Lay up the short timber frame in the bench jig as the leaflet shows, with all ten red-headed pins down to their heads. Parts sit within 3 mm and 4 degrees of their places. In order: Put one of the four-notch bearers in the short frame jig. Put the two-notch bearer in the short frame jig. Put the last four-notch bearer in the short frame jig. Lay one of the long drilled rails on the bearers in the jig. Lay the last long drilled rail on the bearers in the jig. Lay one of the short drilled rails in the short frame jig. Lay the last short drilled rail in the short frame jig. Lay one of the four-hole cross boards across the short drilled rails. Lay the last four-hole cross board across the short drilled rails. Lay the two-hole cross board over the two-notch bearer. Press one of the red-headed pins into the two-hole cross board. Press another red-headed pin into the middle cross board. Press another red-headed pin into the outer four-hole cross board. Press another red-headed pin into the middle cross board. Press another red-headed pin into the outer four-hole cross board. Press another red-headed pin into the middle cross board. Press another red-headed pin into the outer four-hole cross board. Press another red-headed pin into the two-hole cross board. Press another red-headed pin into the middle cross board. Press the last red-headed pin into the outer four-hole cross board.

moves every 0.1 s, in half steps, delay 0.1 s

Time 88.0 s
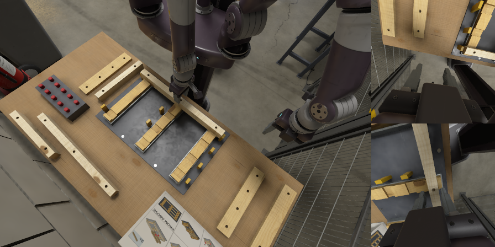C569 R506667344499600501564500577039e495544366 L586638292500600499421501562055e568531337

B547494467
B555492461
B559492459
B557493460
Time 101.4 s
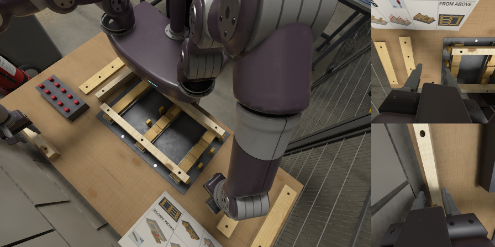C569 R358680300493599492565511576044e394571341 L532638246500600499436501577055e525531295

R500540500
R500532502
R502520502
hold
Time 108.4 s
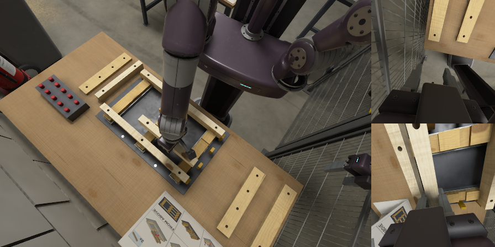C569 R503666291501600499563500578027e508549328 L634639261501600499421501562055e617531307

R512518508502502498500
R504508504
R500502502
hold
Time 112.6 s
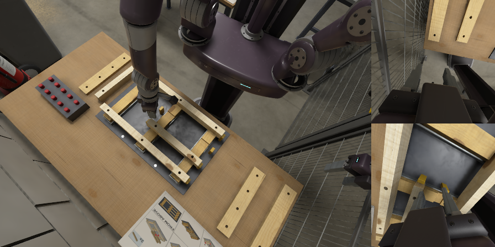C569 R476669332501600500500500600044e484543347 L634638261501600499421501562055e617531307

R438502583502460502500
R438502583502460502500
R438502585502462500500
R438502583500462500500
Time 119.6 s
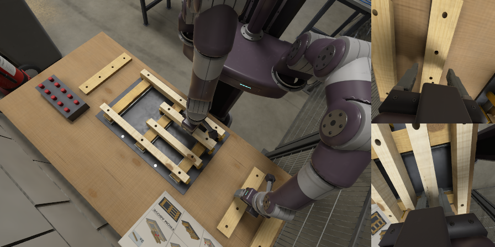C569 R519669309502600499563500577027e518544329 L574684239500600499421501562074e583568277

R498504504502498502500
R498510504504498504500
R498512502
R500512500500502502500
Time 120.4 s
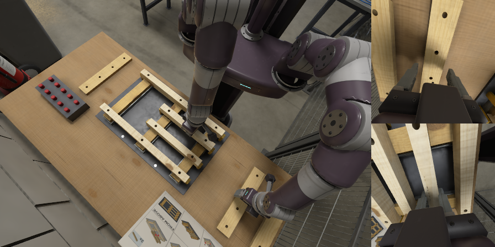C569 R519675309500600501563500577027e519549325 L574684239500600499421501562074e583568277

R500518502
R500514504
hold
hold
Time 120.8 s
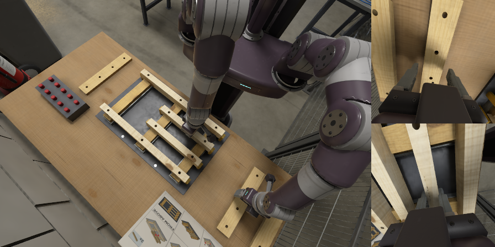C569 R519678309500600501563499577027e519552323 L574684239500600499421501562074e583568277

hold
hold
L500508502
L498520504
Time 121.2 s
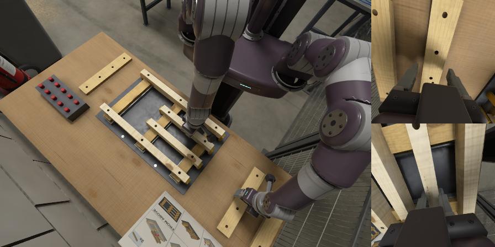C569 R519678309500600501563500577027e519552323 L574685239500600499421501562074e583569277

R500500502 L498530504
L498532502500500500500
L500526502
L500514502
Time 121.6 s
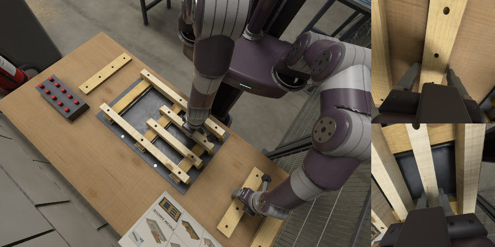C569 R519678309500600501563499577027e519552323 L573691239500600499421500562074e583573275

hold
hold
hold
L500498502500500500460
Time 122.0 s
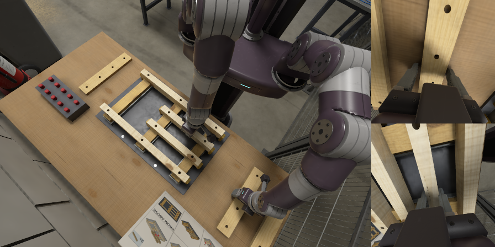C569 R519678309500600501563500577027e519552323 L573692239500600499421501562074e583575275

L500500502500500500460
L500500502500500500460
L500500502500500500490
L500500502500500500490
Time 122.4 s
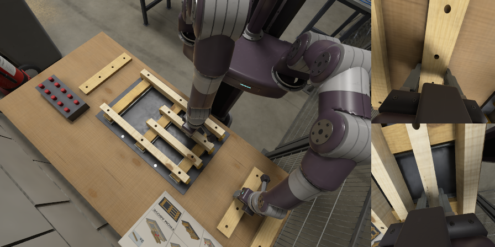C569 R519678309500600500563500577027e519552323 L573692239500600499421500562057e583575275

L500500502500500500490
hold
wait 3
R500500502500500500512 L498482502
R500496502 L498460504
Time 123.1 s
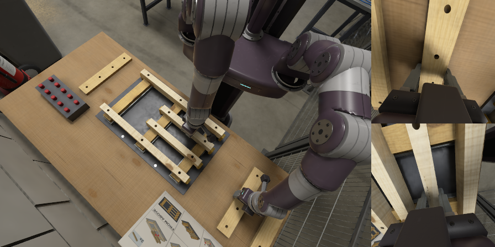C569 R519678309500600501563499577040e519552323 L573692239500600499421500562057e583574275

R498484502 L492428508
R498468504 L484404520
R490460510500496500500 L467400537
R478460518500490500500 L451414553
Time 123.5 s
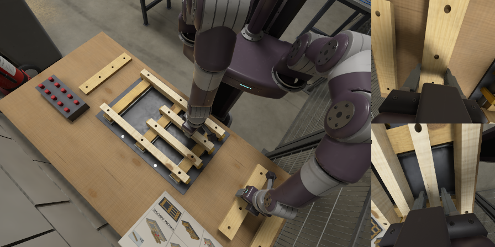C569 R519674309500600501563500578039e519549325 L571677241500600498421501562057e583564279

R451470539500480500500 L433444569
R425482558500470500535 L424470580
R411494568500464500500 L418486586
R409498570500462500500 L418490586
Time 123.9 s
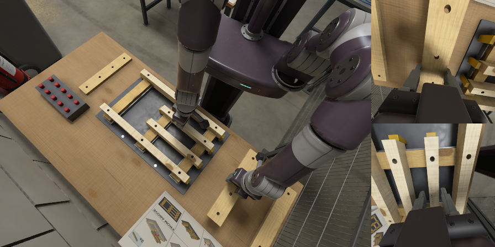C569 R508669318500600500549500587039e511543330 L557667255500600498421501562057e575552290

R410500572502462500500 L418492586
R409500570502462500500 L420492586
R407498568500462500500 L420492586
R405496566500462502500 L424494582
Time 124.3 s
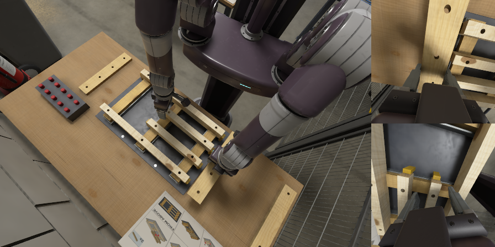C569 R489670333501600500523499597074e493542336 L540665273500600499421501562057e565548300

R405494566502462504500 L435500569
R405494566502462504500 L449504555
R405494566502462502500 L469508537
R405494566502462502500e433500565 L482510520
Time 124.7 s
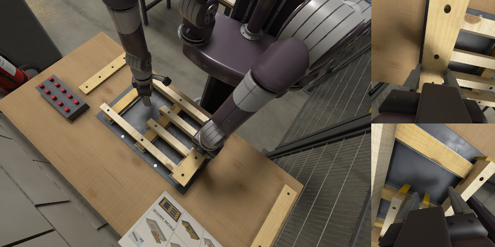C569 R470670347501600500495500600074e477543350 L527666286500600499421501562057e556548309

R403496566502462502500e446502571 L492508508
R403494566500462502500 L500502504
R403492568500462502500
R408496572500462502500
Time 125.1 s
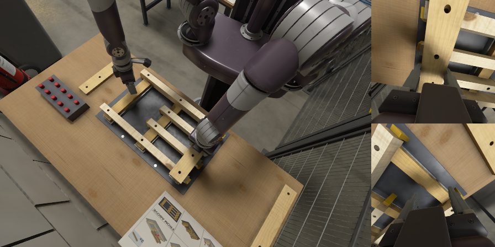C569 R451670361501600500468501595074e464543365 L525667288500600500421500562057e554550310

R408500572500462502500
R407500570502462502500
R408502572502462502500
R412506572502462502500
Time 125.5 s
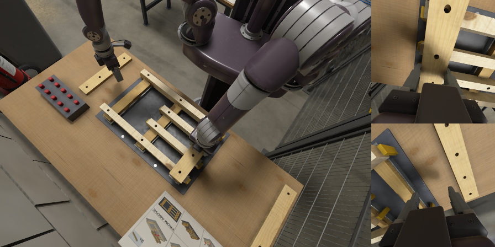C569 R431670375502600499443501582074e456546378 L525667288500600499421500562057e554550310

R417522566502464502500
R427540558502470502500
R447554539502480502500
R470556523502488502500
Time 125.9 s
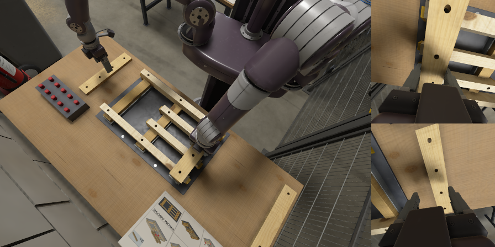C569 R414678388502600500424502565074e447559389 L525667288499600499421500562057e554550310

R488544510
R498528504500498504500
R502514502
hold
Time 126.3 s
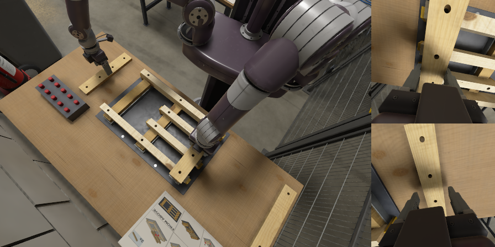C569 R412685390501600500423501563074e444565390 L525667288500600499421500562057e554550310

hold
hold
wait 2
R504496498 L506498498
hold
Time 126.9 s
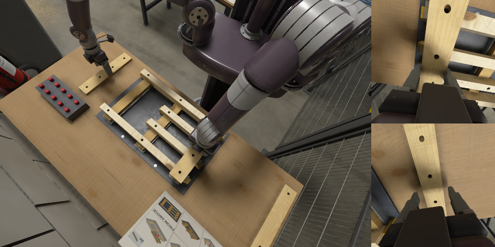C569 R412685390501600500423501563074e444565390 L525667288500600499421500562057e554550310

hold
hold
L502504502
L502510502
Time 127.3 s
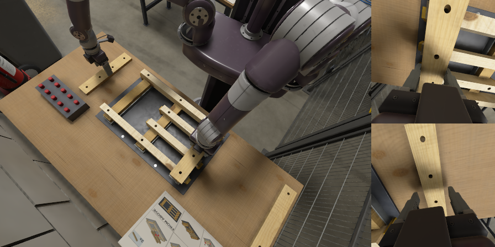C569 R412685389501600500423501563074e444565390 L526667288500600499421500562057e554550309

L504514502
L504512500500502500500
L502510500
L502506502500502500500
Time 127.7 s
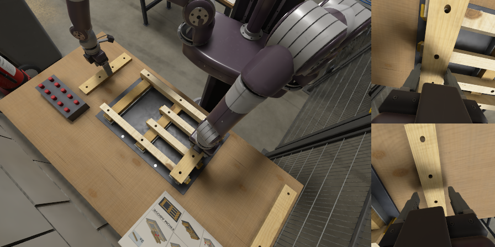C569 R412685389501600500423501563074e444565390 L526671288500600500422500562057e553552309

hold
hold
hold
R504508502
R504520504
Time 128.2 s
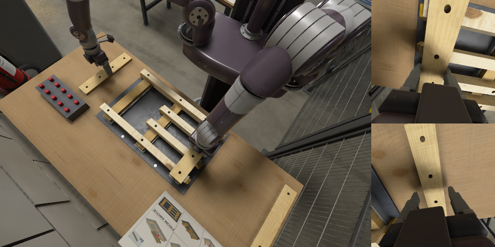C569 R412685389500600500423500563074e444566390 L526671288499600499422500563057e553552308

R504530504
R502532502
R502526500
R502514500
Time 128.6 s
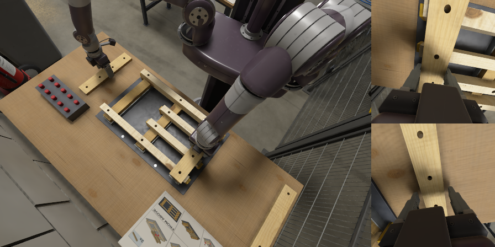C569 R412692390501600500423501564074e442571390 L526671288500600499422500563057e553552308

R502504500
hold
R504498500500500500460
R504498500500500500460
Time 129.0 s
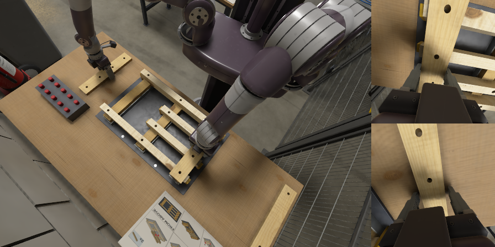C569 R412693390501600500423501563074e442572390 L526671288500600499422500563057e553552308

R502500502500500500460
R502500502500500500490
R502500502500500500490
R502500500500500500490
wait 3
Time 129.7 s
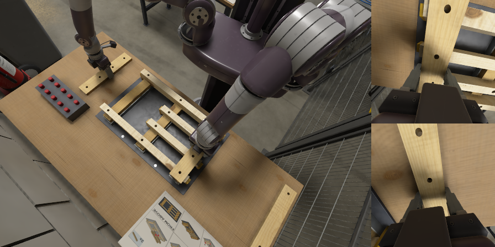C569 R412693390501600500423501563057e442572390 L526671288500600499422500563057e553553308

hold
R502482502 L502500500500500500512
R504460500 L502498500
R510428494 L504486500
R520406486 L506472498
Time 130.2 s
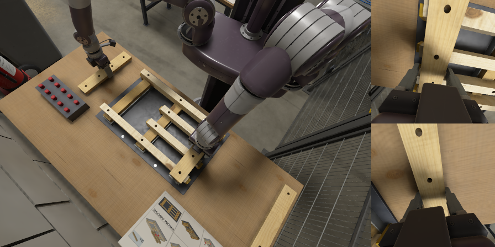C569 R412690390501600500423501563057e443569390 L526671288500600499422500563069e553553308

R537402471 L520466490
R555416455 L538470479
R571444438 L563480463
R580470426 L581490448500500500505
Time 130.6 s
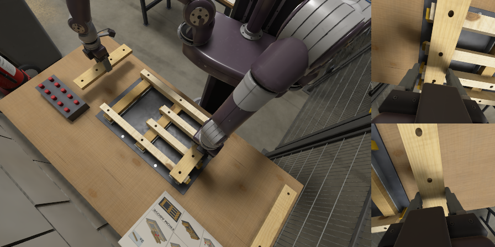C569 R419672384500600500423500564057e452552386 L529665285499600499422500563069e557548308

R588486422500498498500 L591496442
R588492422 L593500440
R588494424 L593500442
R588494424 L593500444
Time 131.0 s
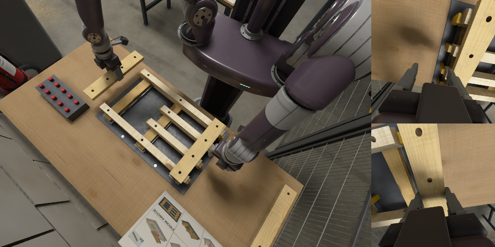C569 R436668368500600501422499563057e460544374 L547664273499600500422499563074e568546301

R588494424 L595500442
R588494424498498498500 L595502442
R590494422 L595502442
R588494422 L593502440
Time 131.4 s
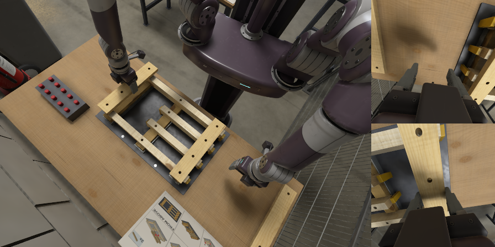C569 R456667350500600501422500563057e472541357 L569665260499600500422499563074e583547292

R588494424 L593500440
R588494424500498498500 L593500440
R586494424 L593500442
R580496426498498500500e561500445 L593502442e530512485
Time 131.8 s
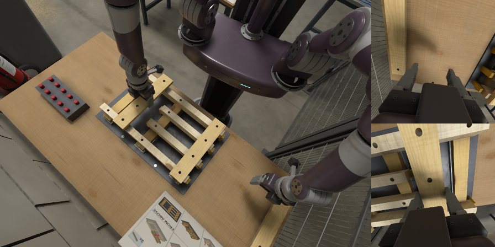C569 R471666336500600501422499562057e482540348 L586665248499600500422499563074e592549287

R571500438e533500469 L591510442e551530467
R557506453498498498500 L587522444
R537510469 L573546454
R520510484 L555562465
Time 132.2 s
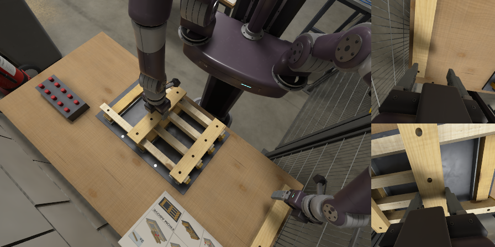C569 R487667322500600501421499561057e494541337 L607668235499600500422500563074e606559278

R508508494 L534566479
L516558492
L504542498
L500526500
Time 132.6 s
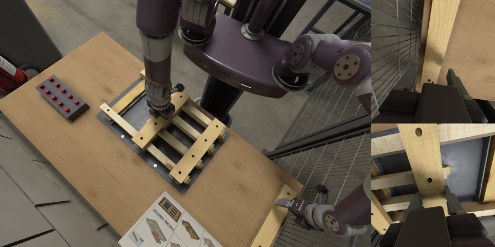C569 R489668321500600501421500561057e495542336 L613680231499600500422500563074e609568274

L500512502
hold
hold
hold
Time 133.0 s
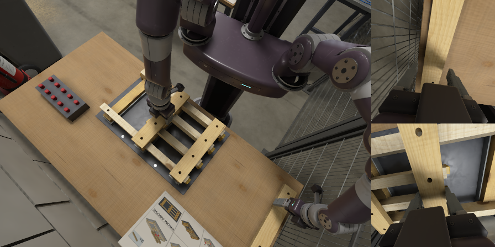C569 R489668321500600501421500561057e495542336 L613684231500600499422500563074e609571273

hold
hold
R498498504 L496496504
R496498506
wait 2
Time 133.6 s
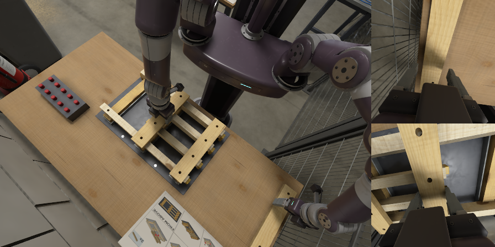C569 R488668321500600501421500561057e495542336 L613684231500600499422501563074e609571274

hold
R500506500
R500512500
R500514502500502500500 L498498502
R500512502
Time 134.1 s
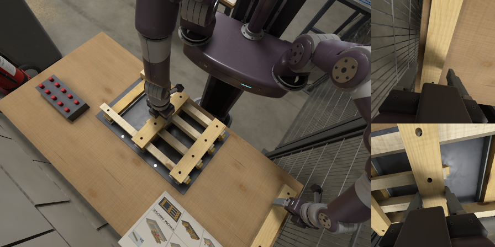C569 R488670321500600501421500562057e494544335 L613684231500600499422501563074e609571273

R498510502498502500500
R498506502
R500502504
hold
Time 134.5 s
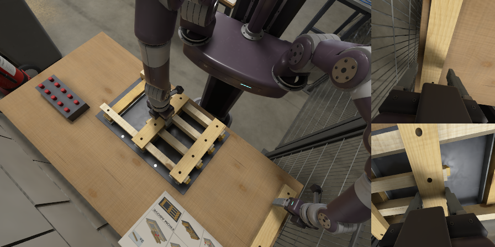C569 R488672321500600501422500563057e493546334 L613684231500600499422501563074e609571273

R500500502500500500500
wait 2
L500508502
L500520502
L500530502
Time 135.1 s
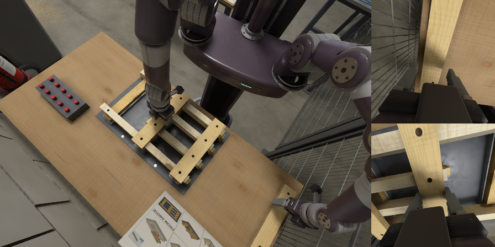C569 R488672321500600500422500563057e494546334 L613685231500600499422501563074e609571273

L500532500
L500526502
L498516502
hold
